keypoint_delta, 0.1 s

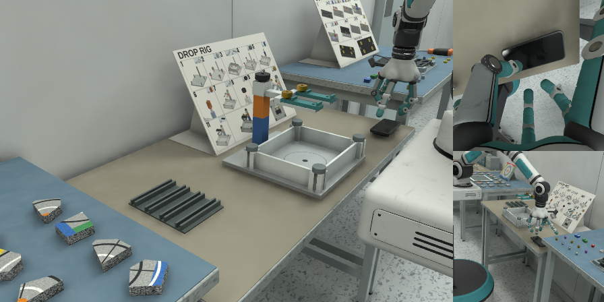R 494 387 1130, -1 100 0, 93 0 -36, 42, tips 0 -29 147, 113 -37 129, 17 24 147, -17 24 146, -113 -36 129. Base. Camera 471, 0 42 91, 100 0 0

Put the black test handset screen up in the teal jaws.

R506513503505499509496500491t500500500i500500500m500500500r500500500l500500501 B500500500
